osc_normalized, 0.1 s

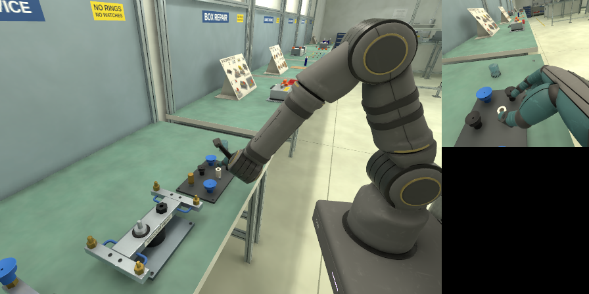R 446 -191 912, 67 -45 -60, -57 -82 -2, 19, tips 13 18 105, 12 61 105, 5 37 63. Base. Camera 374 425 1301, 12 -87 -48, -99 -13 0

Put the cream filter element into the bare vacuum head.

[0.002, 0.001, 0.000, 0.000, 0.000, 0.000, 0.53, 0.000, 0.000, 0.000, 0.000, 0.000, 0.000, 0.000, 0.000, 0.000, 0.000, 0.000, 0.000]
